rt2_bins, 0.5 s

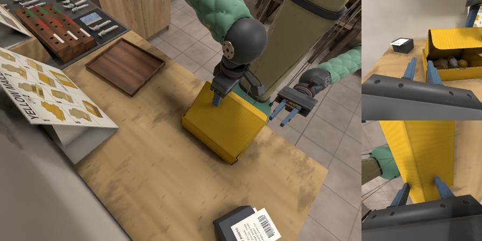R 677 103 171, -10 -1 -99, 99 13 -10, 64. L 572 272 126, 98 5 -17, 0 -97 -25, 28. Base. Camera 1007 245 612, -33 -32 -89, -76 65 5

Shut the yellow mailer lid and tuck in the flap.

0 123 127 111 138 61 126 139 127 157 132 195 132 97 189 128 128 128
